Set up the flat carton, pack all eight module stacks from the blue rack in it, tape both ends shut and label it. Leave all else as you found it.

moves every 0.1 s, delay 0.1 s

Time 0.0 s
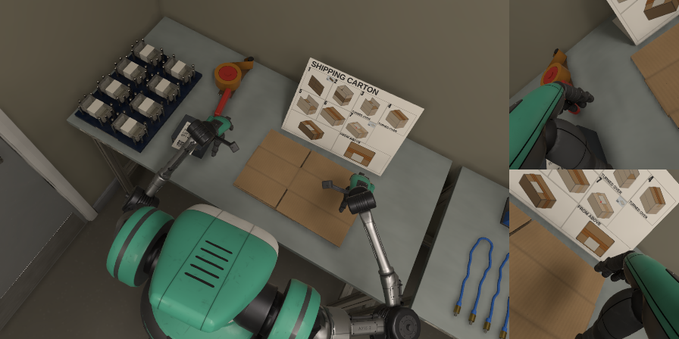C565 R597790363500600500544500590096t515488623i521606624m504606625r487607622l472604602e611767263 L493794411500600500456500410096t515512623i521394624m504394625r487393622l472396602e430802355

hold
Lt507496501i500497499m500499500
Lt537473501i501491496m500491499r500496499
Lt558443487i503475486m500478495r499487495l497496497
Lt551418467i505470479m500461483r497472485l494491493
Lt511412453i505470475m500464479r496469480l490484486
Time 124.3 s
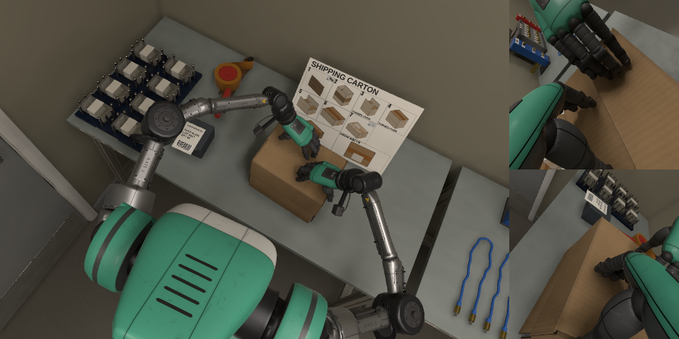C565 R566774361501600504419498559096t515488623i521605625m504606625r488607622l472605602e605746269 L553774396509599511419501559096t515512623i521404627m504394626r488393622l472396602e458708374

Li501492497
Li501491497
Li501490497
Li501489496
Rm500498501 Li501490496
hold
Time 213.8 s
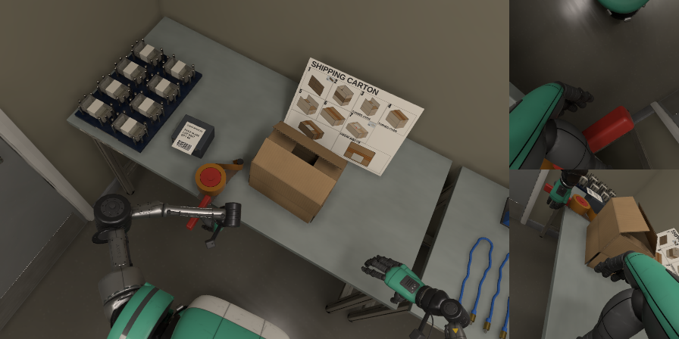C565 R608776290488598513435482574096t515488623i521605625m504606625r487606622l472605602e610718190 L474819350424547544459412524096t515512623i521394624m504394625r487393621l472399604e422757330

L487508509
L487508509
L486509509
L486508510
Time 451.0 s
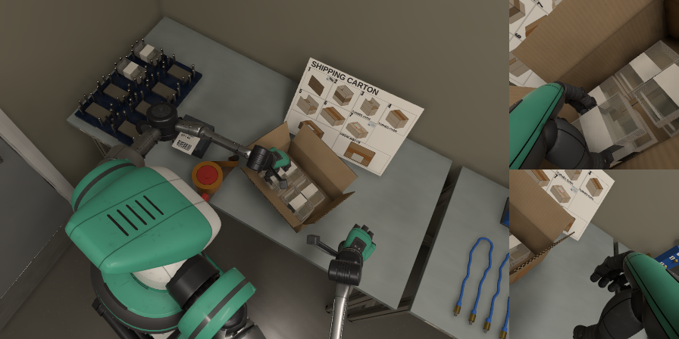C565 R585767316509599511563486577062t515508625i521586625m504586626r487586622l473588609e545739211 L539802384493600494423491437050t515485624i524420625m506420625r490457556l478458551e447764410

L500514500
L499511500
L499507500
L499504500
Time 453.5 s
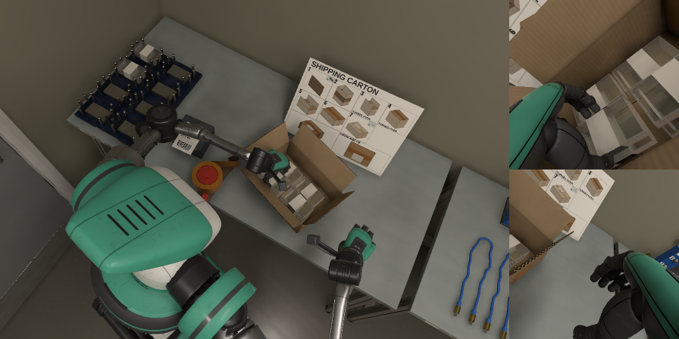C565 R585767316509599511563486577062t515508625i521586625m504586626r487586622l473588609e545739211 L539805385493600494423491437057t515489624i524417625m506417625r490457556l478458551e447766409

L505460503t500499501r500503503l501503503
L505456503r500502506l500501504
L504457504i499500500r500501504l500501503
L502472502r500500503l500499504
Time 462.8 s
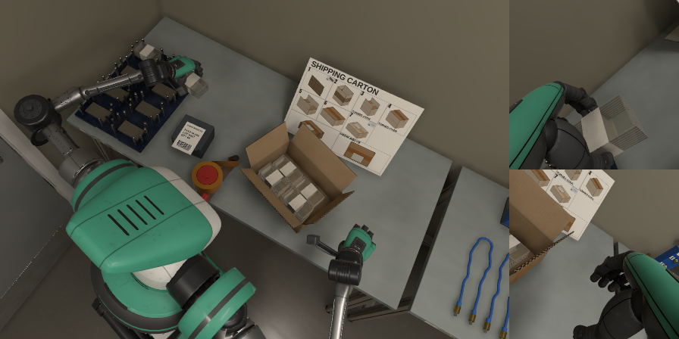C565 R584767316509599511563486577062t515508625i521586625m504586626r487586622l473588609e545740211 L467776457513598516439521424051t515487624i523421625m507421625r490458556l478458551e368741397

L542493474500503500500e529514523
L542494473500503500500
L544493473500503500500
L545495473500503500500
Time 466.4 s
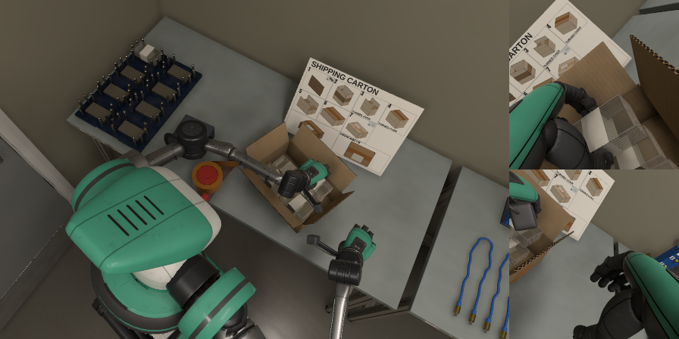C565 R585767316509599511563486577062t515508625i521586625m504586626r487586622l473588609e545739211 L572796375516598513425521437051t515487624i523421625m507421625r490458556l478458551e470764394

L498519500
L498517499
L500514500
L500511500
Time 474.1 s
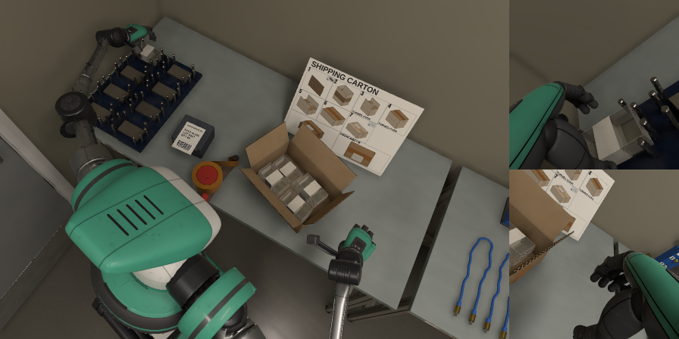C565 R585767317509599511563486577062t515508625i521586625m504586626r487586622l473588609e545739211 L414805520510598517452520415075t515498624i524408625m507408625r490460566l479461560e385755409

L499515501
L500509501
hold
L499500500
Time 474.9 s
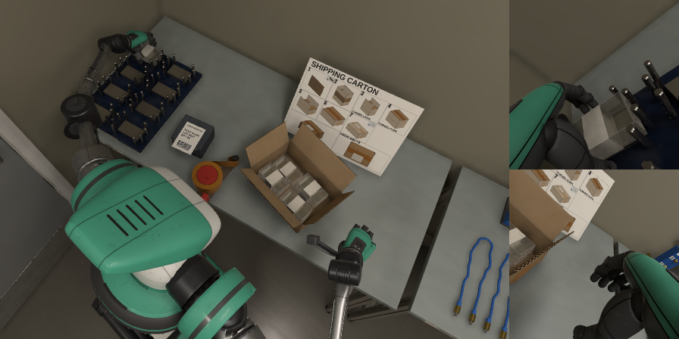C565 R584767316509599511563486577062t515508625i521586625m504586626r487586622l473588609e545739211 L414813520510598518452520415075t515498624i524408625m507408625r490460566l479461560e387758410

Lt500495500i500505500m500505500
Lt500495500i500505500m500505500
Lt500495500i500505500m500505500
Li500505500m500505500
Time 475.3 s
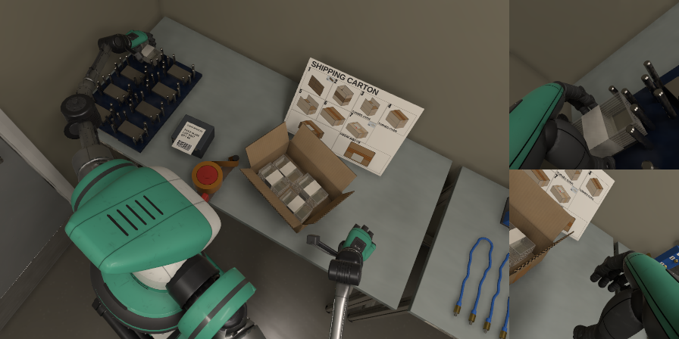C565 R585767316509599511563486577062t515508625i521586625m504586626r487586622l473588609e545739211 L414813520510598518452520415062t515492624i524415625m506415625r490460566l479461560e387758410

Lt500496500i500505500m500505500
Lt500496500i500505500m500505500
Lt500496500i500505500m500505500
Li500501500m500502499
Lt501490499i500504499m500504498r500500498l500500498
Lt501483498i499507499m500507498r500500497
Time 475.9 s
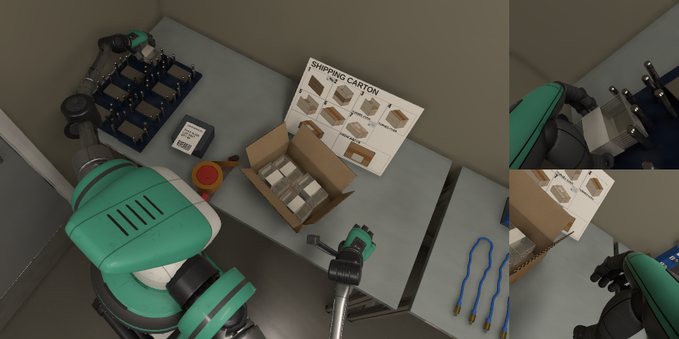C565 R585767316509599511563486577062t515508625i521586625m504586626r487586622l473588609e545739211 L414813520510598518452520415053t515489624i524420626m506420626r490460566l479461560e387758410

Lt501482498i499508499m500508498l501500497
Lt501482497i499510499m499510498r500500497
Lr500500497l501499497
hold
Lr500499497l500500498
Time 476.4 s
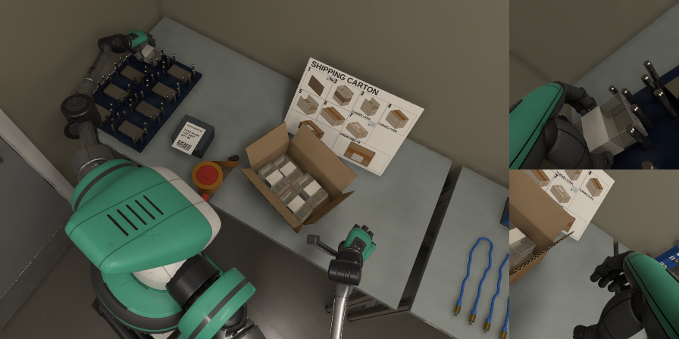C565 R585767316509599511563486577062t515508625i521586625m504586626r487586622l473588609e545739211 L414813520510598518452520415051t515487624i524421625m506421625r490460561l479460555e387758410

L500496500t501482498l500500498
L500490500
L499482500r500499497l500499498
L499476500
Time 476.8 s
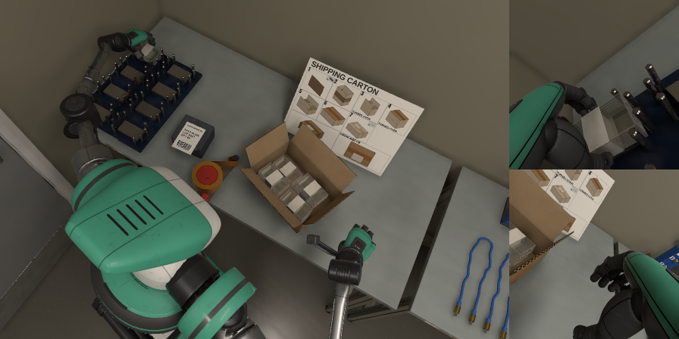C565 R585767317509599511563486577062t515508625i521586625m504586626r487586622l473588609e545739211 L414811520510598518452520415051t515487624i523421625m506421625r490459559l479460553e387757410

L501473498
L504471497500501500500r500499499l500499499
L512472490500503500500
L524474480500504500500
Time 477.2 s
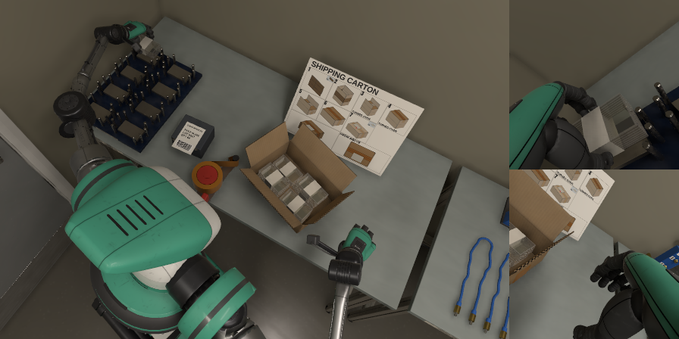C565 R585767316509599511563486577062t515508625i521586625m504586626r487586622l473588609e545739211 L415800519510598518451521415051t515487624i523421625m506421625r490458556l478459551e384754409

L533477471500504500500
L537480468500504499500
L538482467500503499500
L539485466499503500500
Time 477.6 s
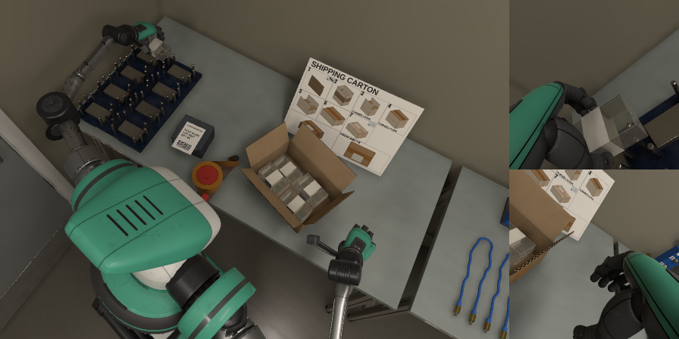C565 R584767316509599511563486577062t515508625i521586625m504586626r487586622l473588609e545739211 L428791508511598518447521418051t515487624i523421625m506421625r490457556l478458551e376748404

L539485466499503500500
L539485467
L538484467500502499500
L538486467500503500500
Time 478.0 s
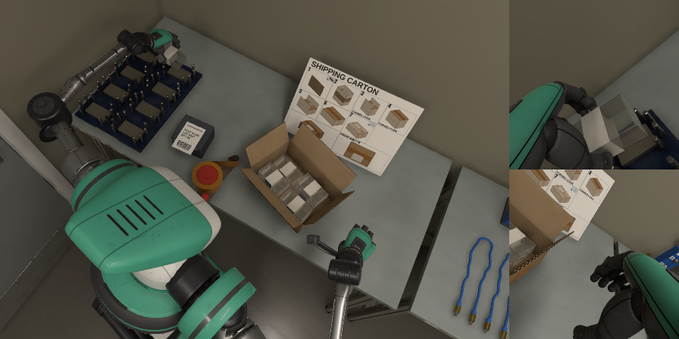C565 R585767316509599511563486577062t515508625i521586625m504586626r487586622l473588609e545739211 L444784494512598517444521420051t515487624i523421625m506421625r490457556l478458551e372745401

L538487467500503500500
L538489466499503500500
L538490465499503500500
L539490465
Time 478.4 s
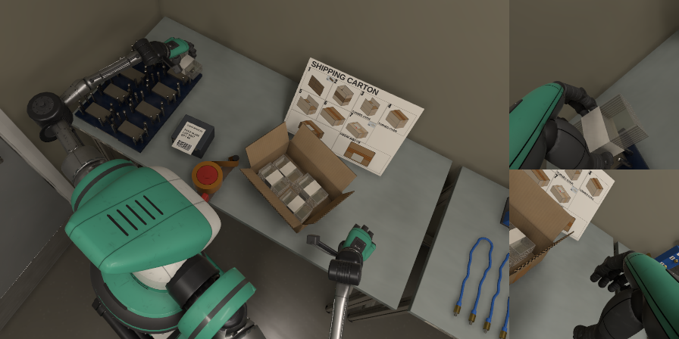C565 R585767316509599511563486577062t515508625i521586625m504586626r487586622l473588609e545739211 L460780480512598517441521422051t515487624i523421625m506421625r490457556l478458551e372745401

L539490466500503500500m500508499
L539491466
L539491466500503500500e517505512
L539491467500504500500
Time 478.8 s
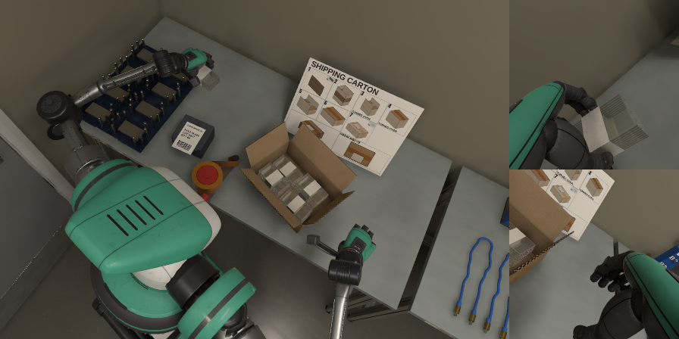C565 R585767316509599511563486577062t515508625i521586625m504586626r487586622l473588609e545739211 L476776465513598516439521424051t515487624i523421625m506421625r490457556l478458551e377748405

L539491467500504499500
L540495466499503500500
L540494466499503500500
L541494466500503500500
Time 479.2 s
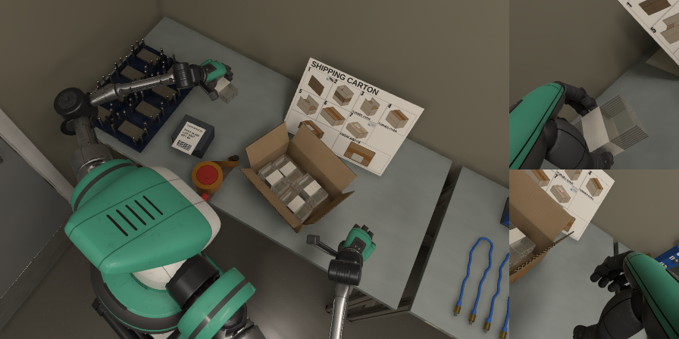C565 R584767316509599511563486577062t515508625i521586625m504586626r487586622l473588609e545739211 L490773453514598516435521427051t515487624i523421625m506421625r490457556l478458551e386750410

L531496473e527504510
L516498486500501500500
hold
L499499500
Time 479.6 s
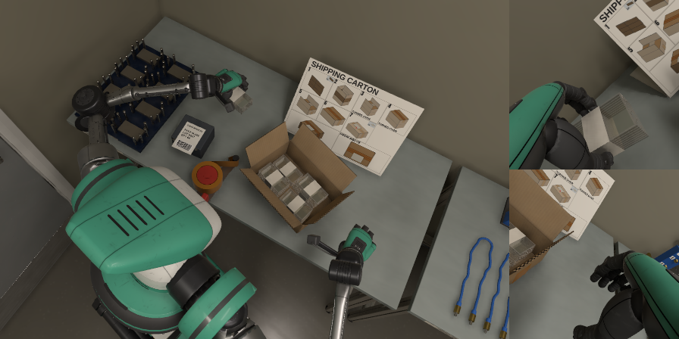C565 R585767316509599511563486577062t515508625i521586625m504586626r487586622l473588609e545739211 L503771443514598515433521428051t515487624i523421625m506421625r490457556l478458551e397753414

hold
L508499493500501500500
L524497480500502500500
L537495469500503500500
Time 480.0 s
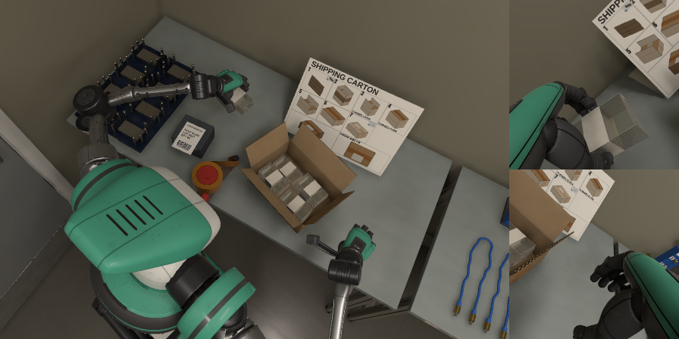C565 R584767316509599511563486577062t515508625i521586625m504586626r487586622l473588609e545739211 L504771442514598515433521429051t515487624i523421625m506421625r490457556l478458551e398753415

L541495465500503500500
L540495465500503500500e543501505
L538495466500503500500
L536496466500503500500
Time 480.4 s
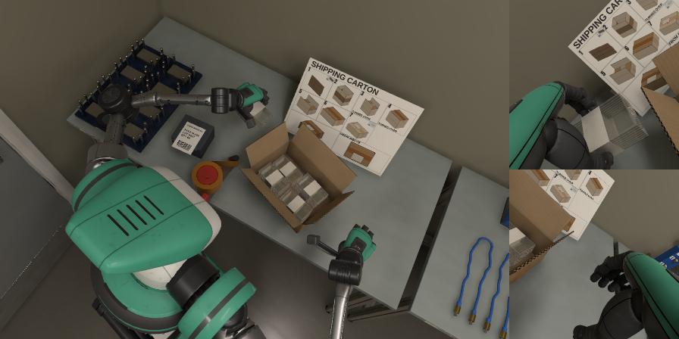C565 R585767316509599511563486577062t515508625i521586625m504586626r487586622l473588609e545739211 L522769427515598514430520432051t515487624i523421625m506421625r490457556l478458551e415755417

L533498467500503499500
L531500469
L531501470500502500500e535498494
L531502470
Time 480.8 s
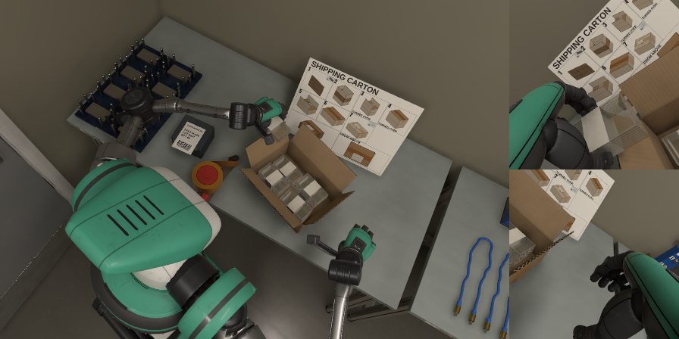C565 R585767316509599511563486577062t515508625i521586625m504586626r487586622l473588609e545739211 L535769413515598514428521434051t515487624i523421625m506421625r490457556l478458551e431755416

L530503469
L529507469500501499500
L529509469500502499500
L523516475e523503490
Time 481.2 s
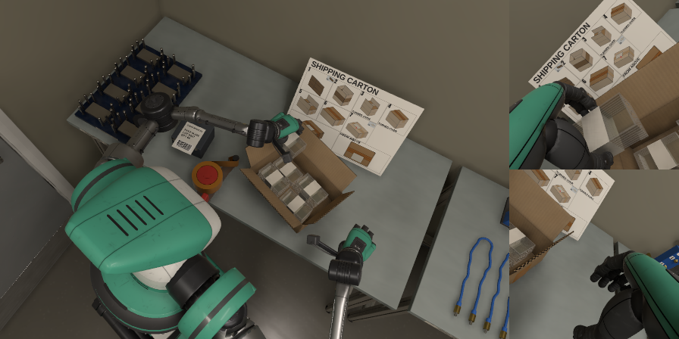C565 R585767316509599511563486577062t515508625i521586625m504586626r487586622l473588609e545739211 L548771401516598513426521436051t515487624i523421625m506421625r490457556l478458551e446755412

L514525487
L506533498
L501535504
L500534504
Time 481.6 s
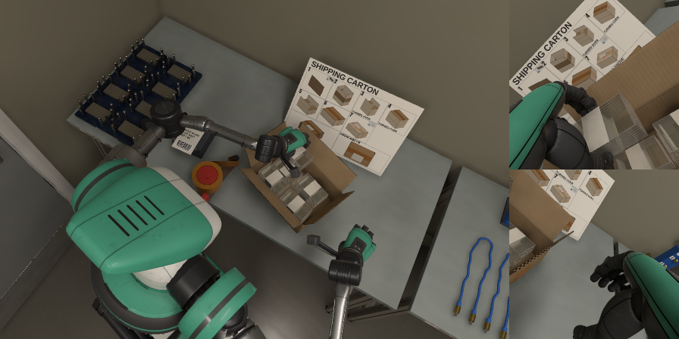C565 R585767316509599511563486577062t515508625i521586625m504586626r487586622l473588609e545739211 L554782396516598513426520436051t515487624i523421625m506421625r490457556l478458551e452758409

L499532502
L500530500e495511499
L501530499
L501528499
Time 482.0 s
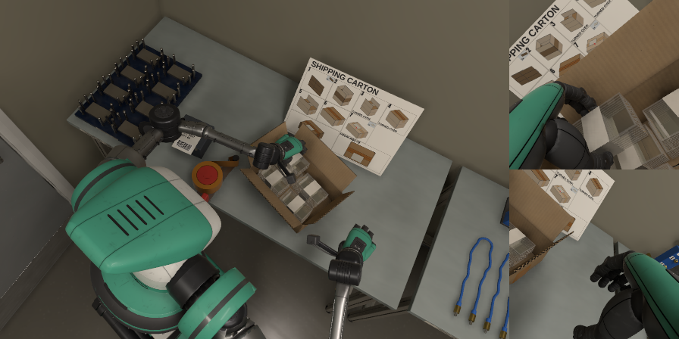C565 R585767316509599511563486577062t515508625i521586625m504586626r487586622l473588609e545739211 L554796397516598513426521436051t515487624i523421625m506421625r490457556l478458551e449765409

L499524499
L499518500
L499516500
L500513500
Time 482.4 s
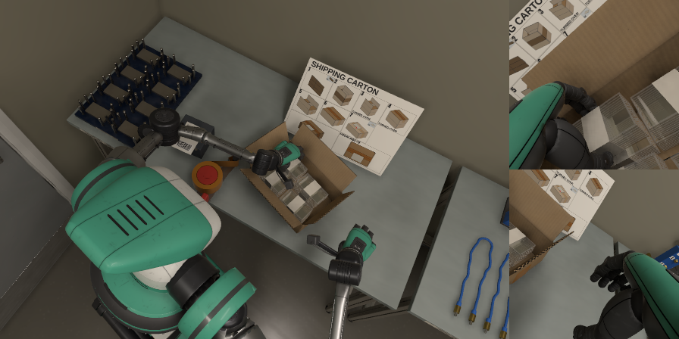C565 R585767316509599511563486577062t515508625i521586625m504586626r487586622l473588609e545739211 L554805396516598513426521436051t515487624i523421625m506421625r490457556l478458551e448769408

L500509500
L500505500
hold
hold
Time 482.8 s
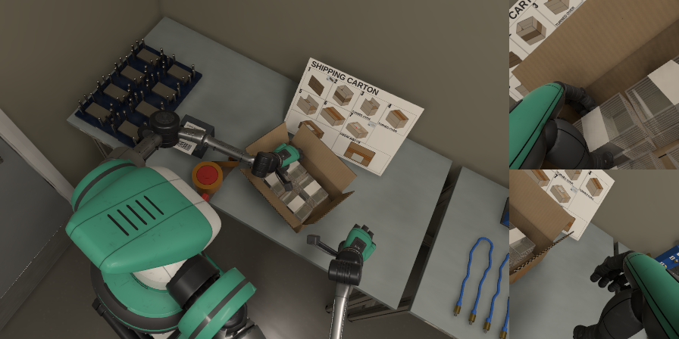C565 R585767316509599511563486577062t515508625i521586625m504586626r487586622l473588609e545739211 L554809397516598513426521436051t515487624i523421625m506421625r490457556l478458551e448771407

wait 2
L500500500t500486498i499507499m500506499
Lt500495500i500502500m500502500
Lt500501500i500499500m500499500
Lt500501500i500499500m500499500
Lt500502500i500498500m500498500
Lt500502500i500497500m500497500
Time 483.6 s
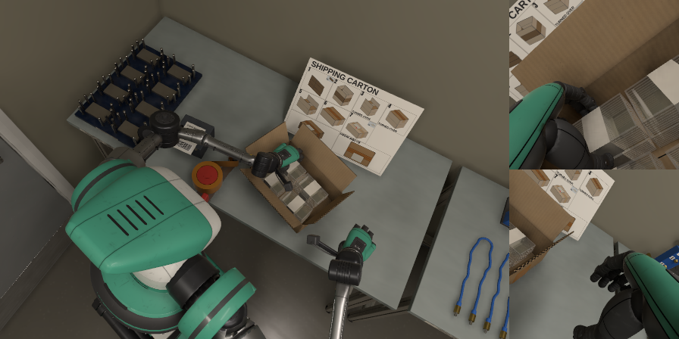C565 R585767316509599511563486577062t515508625i521586625m504586626r487586622l473588609e545739211 L554809397516598513426521436054t515489625i523420625m506420626r490457556l478458551e448771407

Lm500497500
Lt500502500m500497500
Lm500496500
Lt500501500
hold
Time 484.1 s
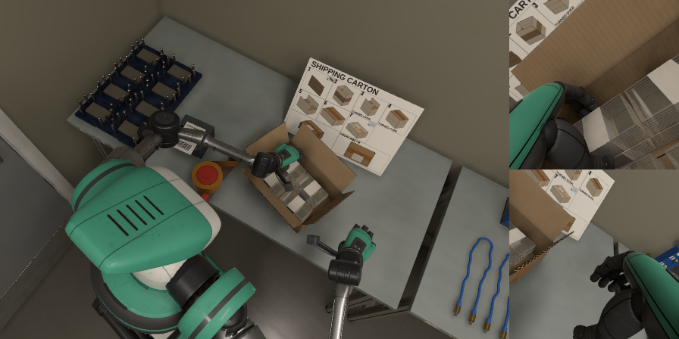C565 R585767316509599511563486577062t515508625i521586625m504586626r487586622l473588609e545739211 L554809396516598513426521436058t515491625i524417625m506419626r490457556l478458551e448771407

hold
L500493500m500497500
L500486500e501491503
L500479500
L499476500
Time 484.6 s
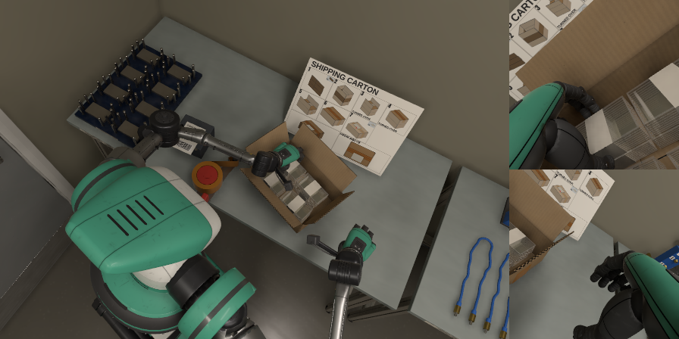C565 R585767316509599511563486577062t515508625i521586625m504586626r487586622l473588609e545739211 L554806396516598513426521436059t515491625i524417625m506417625r490457556l478458551e448769408

L496472497
L492471494500501500500t500499500m500501500r500502504l501502503
L492469496500505499500m500502500r500501504l501502506
L492470499500510499500r500503504l500501504
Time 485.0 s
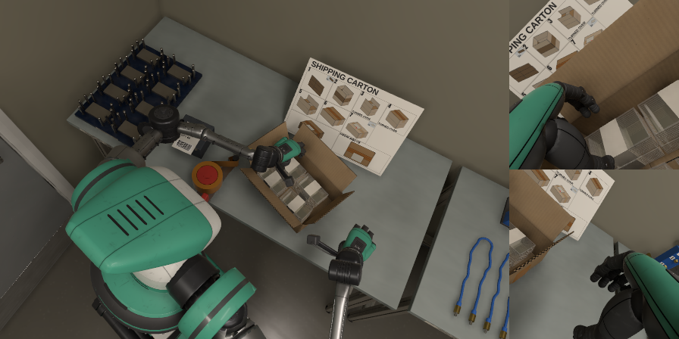C565 R585767316509599511563486577062t515508625i521586625m504586626r487586622l473588609e545739211 L552795395517598513426521437060t515491625i524417625m506415625r490458557l478459552e448765409

L493469502500514498500t500499500r500501505l500501502e482486511
L494469504500517497500r500501505l500500502
L494473504499518497500
L494479504499517497500l500500502
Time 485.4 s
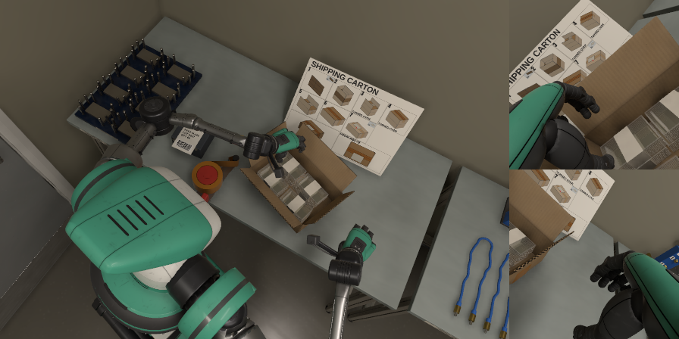C565 R585767316509599511563486577062t515508625i521586625m504586626r487586622l473588609e545739211 L550783396521597510416524451059t515490625i523417625m506417626r490460564l479461556e442760413

L496488503500510497500r500500501l500500502
L499495502500504498500
hold
hold
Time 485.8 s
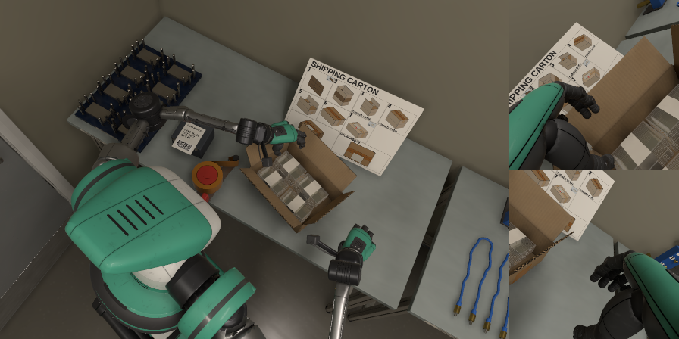C565 R584767316509599511563486577062t515508625i521586625m504586626r487586622l473588609e545739211 L548777397526596506410527465058t515490625i523417625m506417626r490460566l478461559e436759415

L498496502499507499500
L497492505499514498500
L496490508500517497500
L495490509500518496500
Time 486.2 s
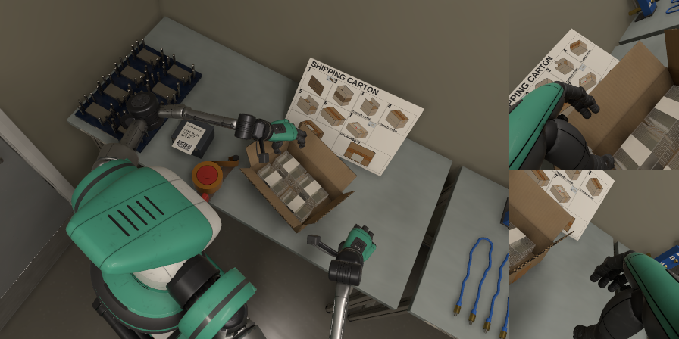C565 R585767316509599511563486577062t515508625i521586625m504586626r487586622l473588609e545739211 L548775397528596503407528474058t515490625i523417625m506417626r490460566l478461559e433759415

L495490509499518496500
L495491509499518496500
L495492509500517496500
L496494509500517496500
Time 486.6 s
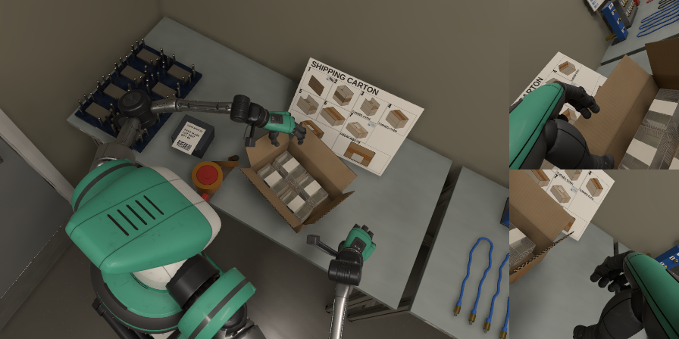C565 R585767316509599511563486577062t515508625i521586625m504586626r487586622l473588609e545739211 L546771401532594495405532498058t515490625i523417625m506417626r490460566l478461559e428759416

L496496509499518497500e498502500
L496498508499518497500
L495498508500518496500
L495498508500518496500
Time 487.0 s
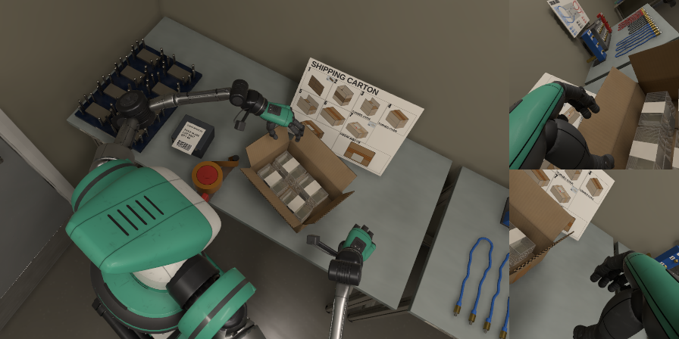C565 R585767316509599511563486577062t515508625i521586625m504586626r487586622l473588609e545739211 L544769404535593486410537521058t515490625i523417625m506417626r490460566l478461559e427760416

L495499508500518497500
L496499507500518497500
L497499507500518497500
L497499507499518496500
